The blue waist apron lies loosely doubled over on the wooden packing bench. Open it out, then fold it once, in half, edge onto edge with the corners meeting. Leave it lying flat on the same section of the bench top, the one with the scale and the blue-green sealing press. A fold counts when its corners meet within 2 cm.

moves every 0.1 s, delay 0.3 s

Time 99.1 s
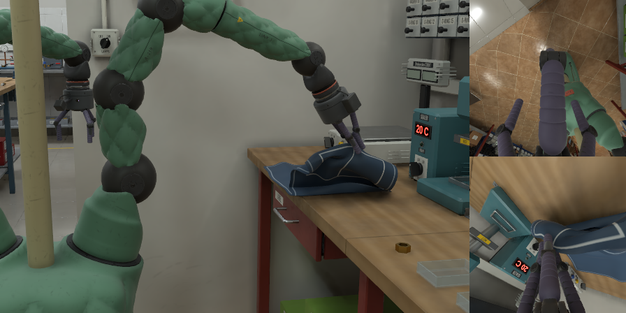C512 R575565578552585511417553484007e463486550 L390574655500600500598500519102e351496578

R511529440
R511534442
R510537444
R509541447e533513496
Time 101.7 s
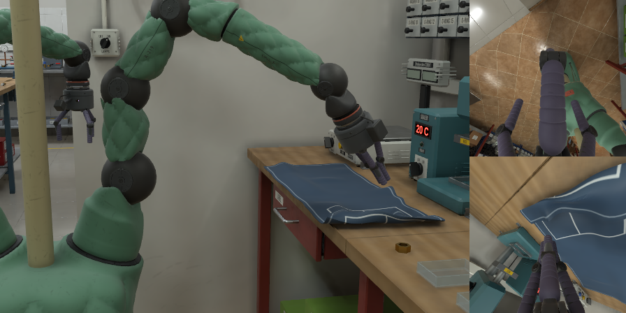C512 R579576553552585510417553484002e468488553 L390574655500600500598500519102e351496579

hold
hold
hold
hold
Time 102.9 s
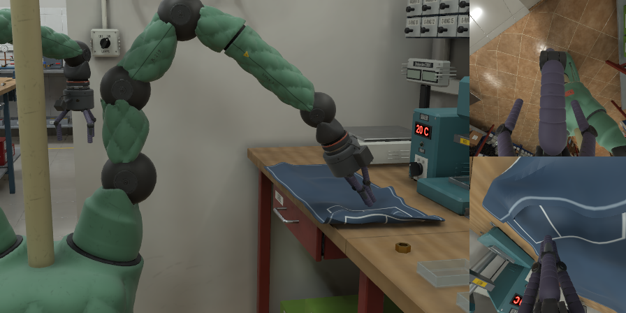C512 R577593560552585510417553484002e474491553 L390574655500600500598500519102e351496579

R501498462
R502499462
R502499462
R502499463
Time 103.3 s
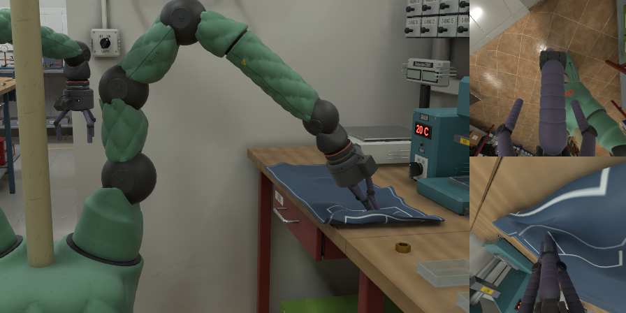C512 R578594549552585510417553484002e474493553 L390574655500600500598500519102e351496579

R501499462
R501499462
R501499462
R502499463
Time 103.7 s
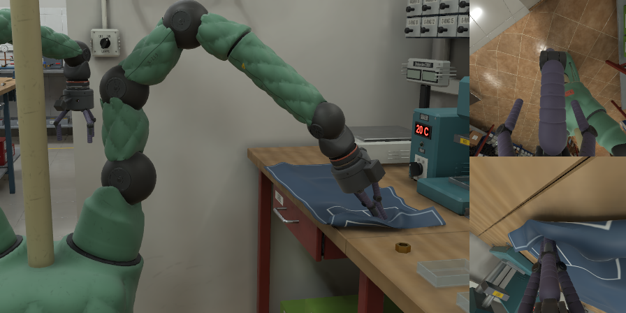C512 R578594537552585510417553484002e476495552 L390574655500600500598500519102e351496579

R502499463
R502499464
R501499473
hold
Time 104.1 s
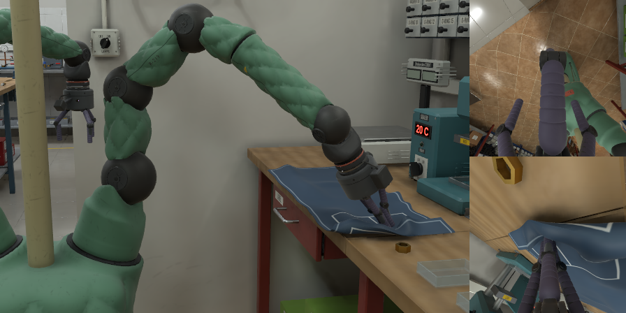C512 R579594526552585510417553484002e479497550 L390574655500600500598500519102e351496579

hold
hold
hold
hold
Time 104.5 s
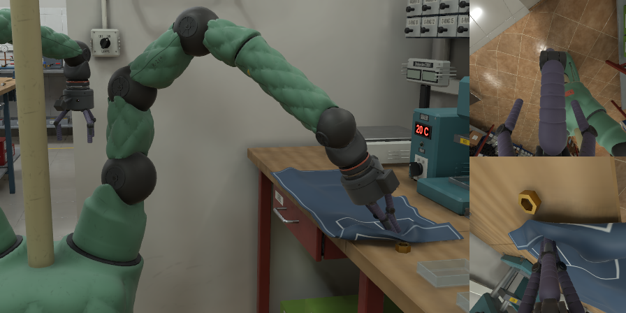C512 R580594519552585510417553484002e481498549 L390574655500600500598500519102e351496579

hold
R499478499500500500510
R500457502500500500514
R500441512
R500440524500500500528
R500446536
R500451544500500500517
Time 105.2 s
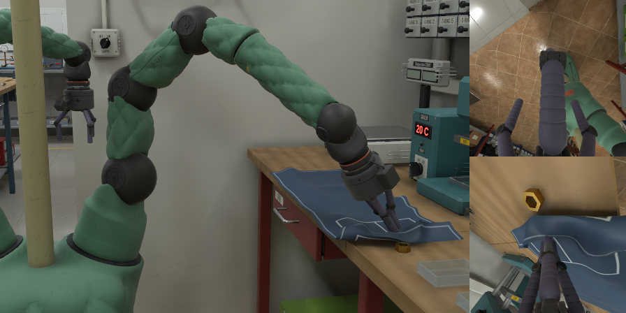C512 R580587520552585510417553484008e478495551 L390574655500600500598500519102e351496579

R500455550
R499459554501500500521
R498465557
R497471560501500500517
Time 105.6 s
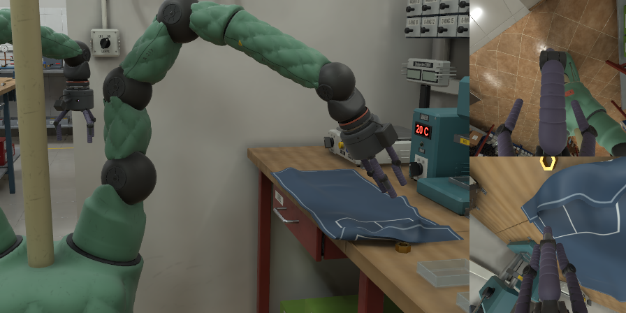C512 R580570531552585510417553484045e470490555 L390574655500600500598500519102e351496579

R496478562
R496482564500500500512
R495487565
R494490566501500500509
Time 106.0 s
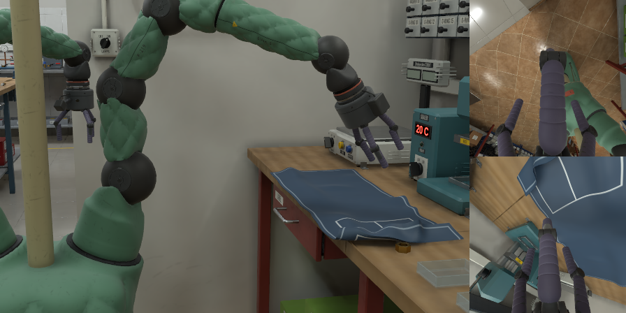C512 R580559550552585510417553484071e463487554 L390574655500600500598500519102e351496579

R493494567
R493496567501500500509
R493497567
R493498567501499500509
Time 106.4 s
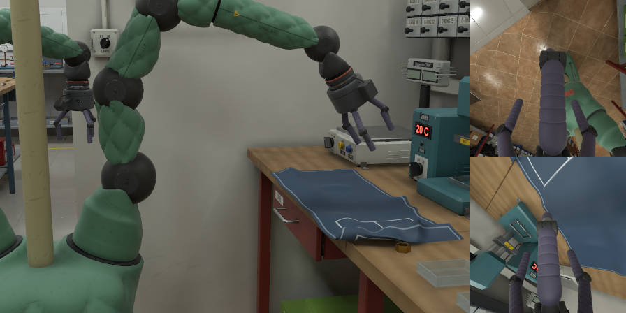C512 R578556571552585509417553484087e462486551 L390574655500600500598500519102e351496579

R493499566
R493499563
R495499545501500499500
R496499525
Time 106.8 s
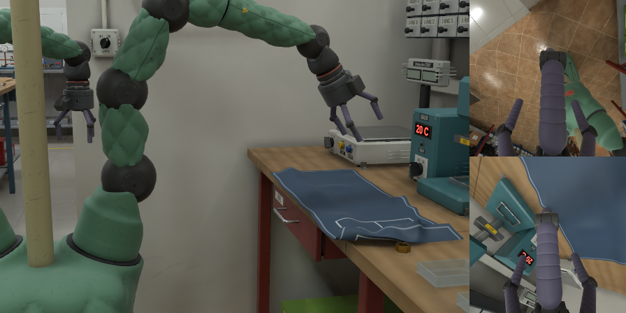C512 R576555593552585509417553484102e468487550 L390574655500600500598500519102e351495579

R498498508
hold
hold
hold
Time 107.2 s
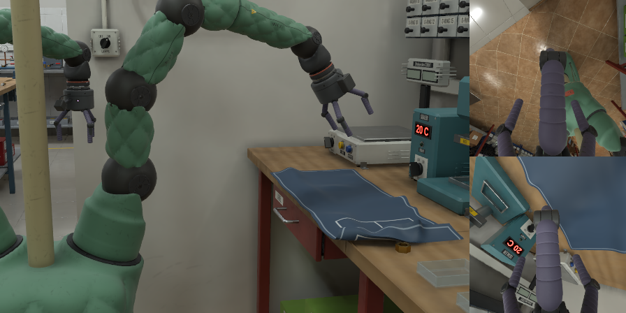C512 R575556607552585509417553484102e472488551 L390574655500600500598500519102e350495578

R496509513
R492520527
R489531540
R489534544
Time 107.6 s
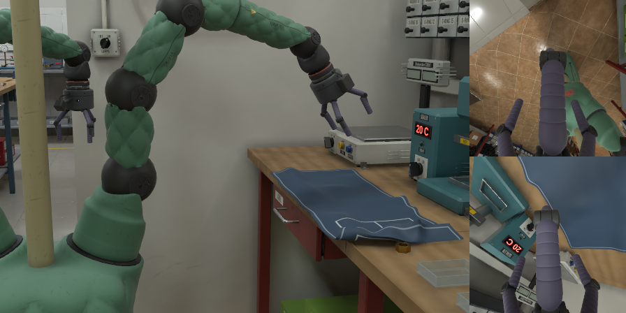C512 R575556608553584510417554484102e472489551 L390574655500600500598500519102e351495578

R489535543
R489536541
R489540538
R490544533
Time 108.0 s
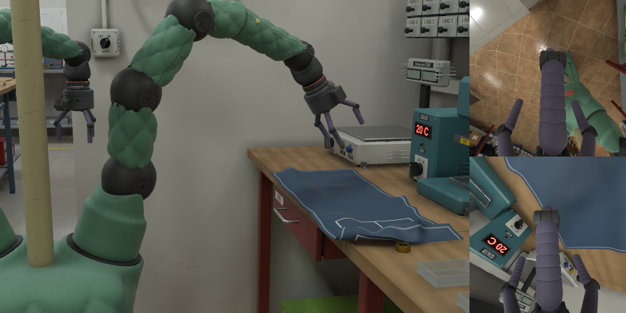C512 R571567621552585510417553484102e478492557 L390574655500600500598500519102e351495579

R492549525
R495550517
R497543511
R498533508
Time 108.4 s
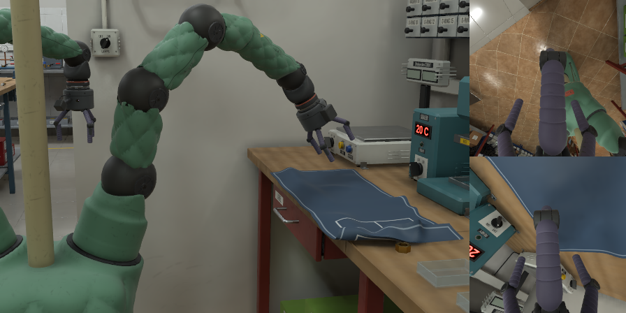C512 R569581633552585509417553484102e484497564 L390574655500600500598500519102e350495578

R498519514
R497509524
R497502534500499500500
R498502540
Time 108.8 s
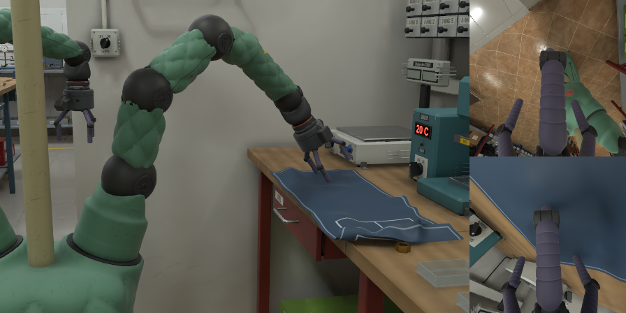C512 R568593637552585510417553484102e487502569 L390574655500600500598500519102e350495578

R498502543
R498501541501499500500
R497501540
R497501538501499500500
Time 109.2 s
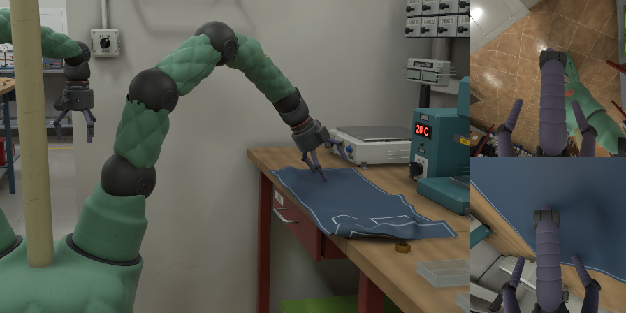C512 R568594648552585510417553483102e490506576 L390574655500600500598500519102e351496579

R498501528
R498501516
hold
hold
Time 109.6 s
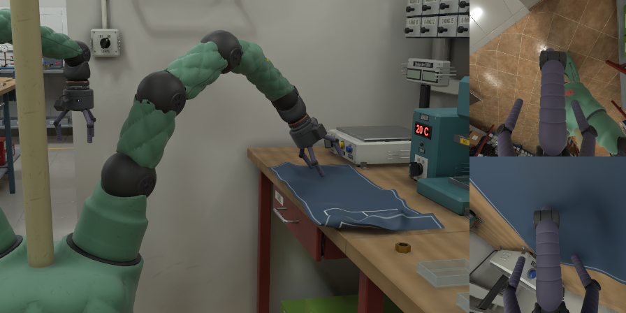C512 R567594660552585510417553482102e492510584 L390574655500600500598500519102e350495578

hold
hold
R499479496
R500459490501501500491
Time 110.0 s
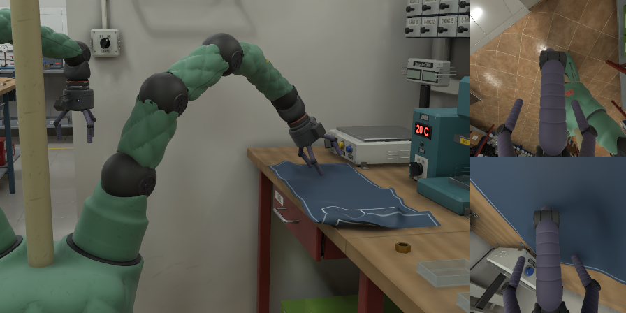C512 R567594662552585510417553483102e492511585 L390574654500600500598500519102e350495578

R503446474
R504448457501502500481
R505459442
R507468435500501500478
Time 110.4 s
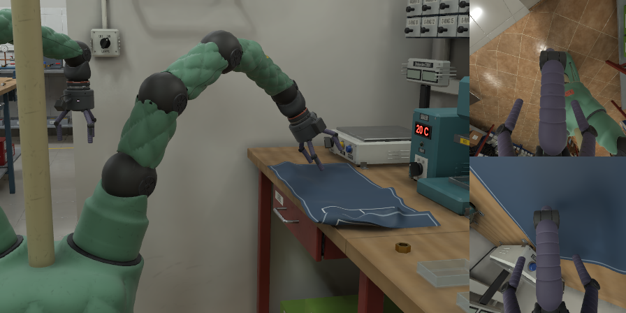C512 R567585660552585511417553483102e491507582 L390574655500600500598500519102e350495578

R507475432
R507479430499500500489
R507482429
R507485428500500501488
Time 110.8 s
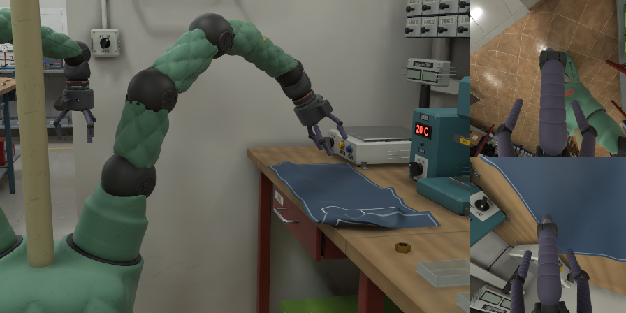C512 R570574640553584511417554484074e485498568 L390574655500600500598500519102e350495578

R507488427
R507490427500500500488
R508494427
R508497427499501500489
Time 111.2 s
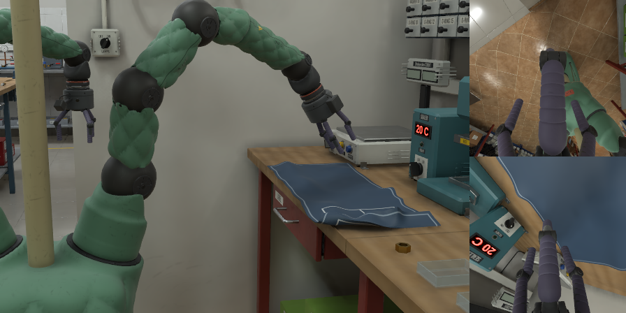C512 R572569618552585511417553484054e477492556 L390574655500600500598500519102e350495578

R509502428
R509506428499501500489
R509510428
R509513428500500500490
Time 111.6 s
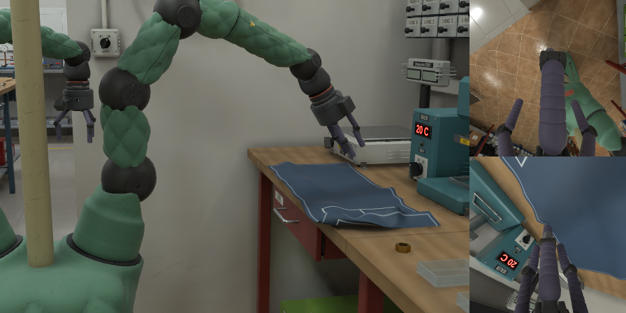C512 R575568595552585511417553484036e469489551 L390574655500600500598500519102e351496579

R509515428
R509515432
R506511450499500499500
hold
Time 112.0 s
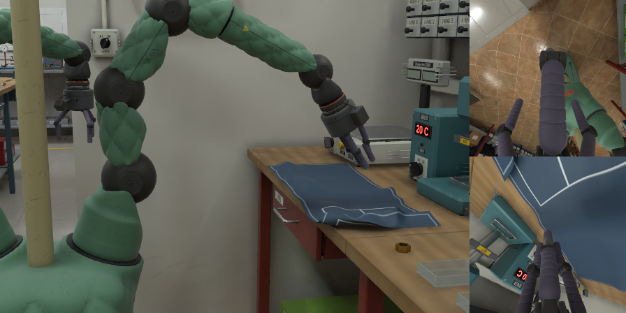C512 R578573573552585511417553484018e467488552 L390574655500600500598500519102e351496579

hold
hold
hold
hold
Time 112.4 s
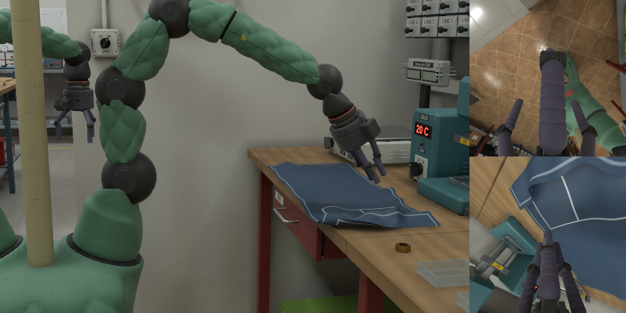C512 R580576560552585510417553484018e468489553 L390574655500600500598500519102e351496579

R494510488496500499500
R489521477492500498500
R484531467489500498500
R483532464489500498500
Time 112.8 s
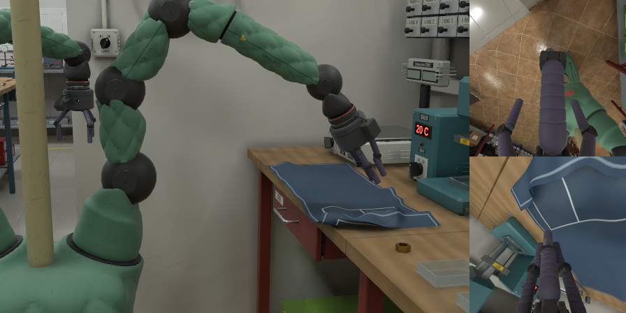C512 R580576560553584509417553484018e468489553 L390574655500600500598500519102e351496579

R489531465495500500500e504509501
R495528467501500501500e511517500
R501522473502501501500
R501514482497501499500
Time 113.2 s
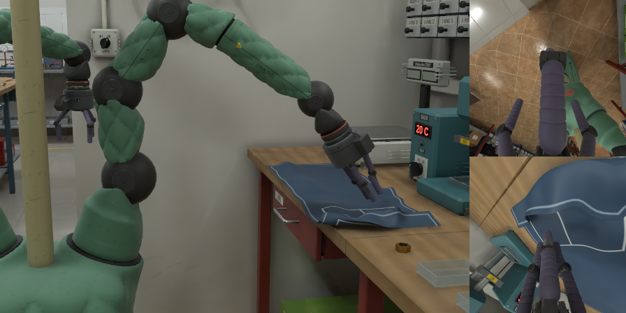C512 R575587550554584501418553478018e467490553 L390574655500600500598500519102e351496579

R500508490491501498500
R499506495489500498514
R501502494494500499500
R504500492502500500527e509498500
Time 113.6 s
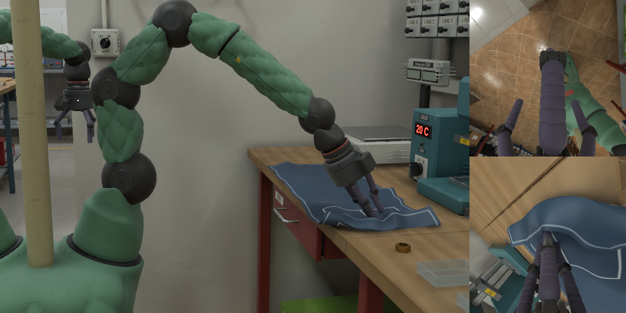C512 R576593543554584499418552478018e470494553 L390574655500600500598500519102e351496579

R506500490506500501500
R506501490507500502526
R506500489506500501500
R507500490505500501519
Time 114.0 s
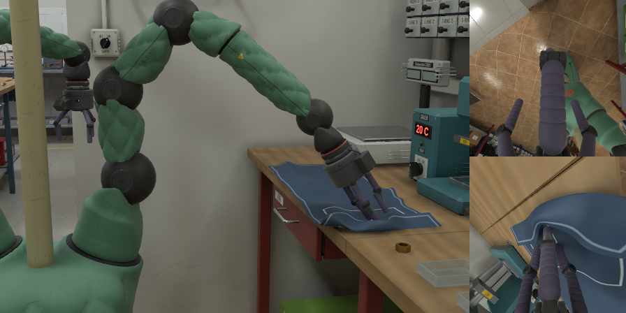C512 R577592541555584497418552476045e472493553 L390574654500600500598500519102e351496579

R507500489504500500500
R508500490503500500520
R508501490502500500500
R509502490502500500520
